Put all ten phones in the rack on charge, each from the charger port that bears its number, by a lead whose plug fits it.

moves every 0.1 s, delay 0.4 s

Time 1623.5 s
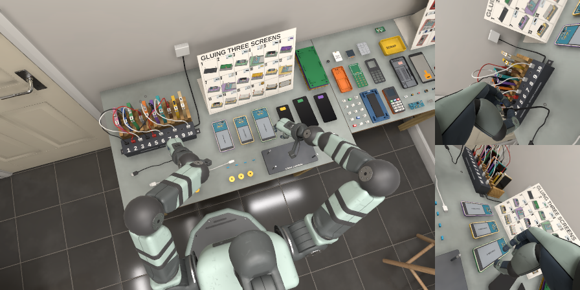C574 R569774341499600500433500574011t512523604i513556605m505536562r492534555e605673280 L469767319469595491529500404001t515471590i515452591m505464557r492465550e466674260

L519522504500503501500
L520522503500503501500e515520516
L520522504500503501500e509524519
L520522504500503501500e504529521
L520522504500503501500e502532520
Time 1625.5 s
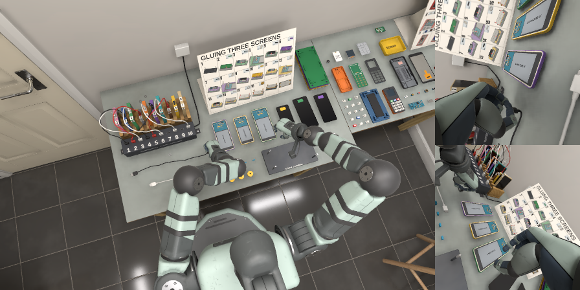C574 R569774341499600500433500574011t512523604i513556605m505536562r492534555e604673280 L499804328463593494515500401000t514467590i516457591m505464562r492466555e485710282

L499477499t500501501i499496501m500500502r500500502
L491480497500498502500t500504500i499495500
L480483495500496503500t500502500i500498500
L468487492500495503500t500505500i499496500e481490499
L460490489499496503500t500502500i500499500
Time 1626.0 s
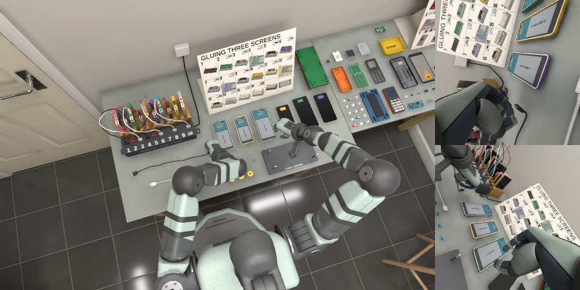C574 R569774341499600500433500574011t512523604i513556605m505536562r492534555e604673280 L499799328463593494515500401000t514467590i516455591m505464561r492466554e484707281

L458494487499496504500t500504500i499496500
L462497487500496504500t500501500i500499500e488489494
L465500487500495503500t500504500i499496500
L466500488499495504500t500502500i500499500
L466501488499496504500t500505500i500495500
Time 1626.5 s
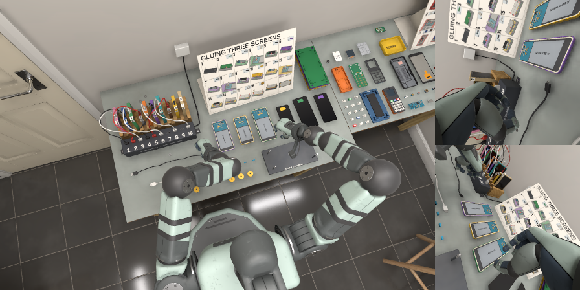C574 R569774341499600500433500574011t512523604i513556605m505536562r492534555e605673280 L485791325459591491521500402003t514472590i515449592m505464562r492466555e475699279

L466501488499496504500t500502500i500498500e490495497
L465501489499496503500t500504501i499496500
L466501490499496503500t500502501i499498500
L465502489500496504500t500503500i500497500
L465503489500496504500t500501500i500499500
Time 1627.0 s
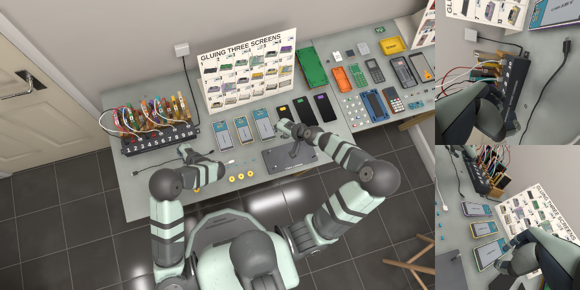C574 R569773341499600500433500574011t512523604i513556605m505536562r492534555e605673280 L469791319454588487528501404009t514476590i515445592m505464562r492466555e470696277

L465504488499496504500t500502500i500499500
L466505488499496504500i500499500
L468505488500496503500
L472504489500496503500t500501500i500499500
L478503491
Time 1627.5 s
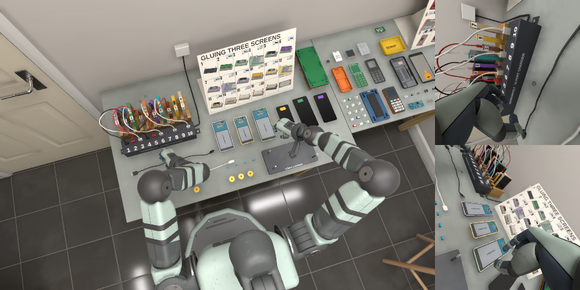C574 R569774341499600500433500574011t512523604i513556605m505536562r492534555e605673280 L451792314450585483535502406015t514480591i514441592m505464562r492466555e463695276

L484503493499498502500
L491502496
L496500498
hold
hold
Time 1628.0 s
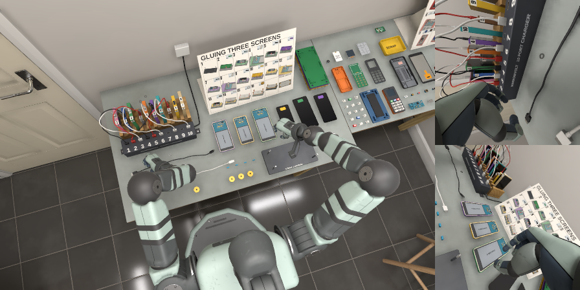C574 R569774341499600500433500574011t512523604i513556605m505536562r492534555e605673280 L435795308446582478541503409017t514481591i514440592m505464562r492466555e455697275

Li500499500
Lt500502503i499496504
Lt500509510i498488511
Lt501520513i498479512
Lt501524509i500480507
Lt499519503i501485501
Lt498509499
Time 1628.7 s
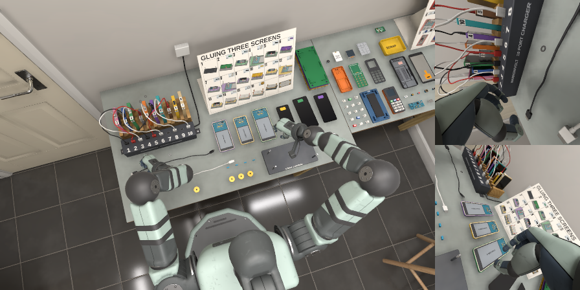C574 R569774341499600500433500574011t512523604i513556605m505536562r492534555e605673280 L434795308446581477541502409018t514482591i514438593m505464562r492466555e455697275

Lt498504499
hold
hold
B500502500
B502511500
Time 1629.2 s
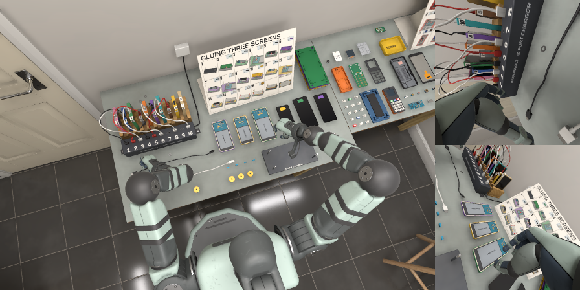C574 R569774341499600500433500574011t512523604i513556605m505536562r492534555e605673280 L434795308446581477541502409060t513510603i513411604m505464562r492466555e455697275

B505524500
B508533500
B507532500
B504520500
hold
hold
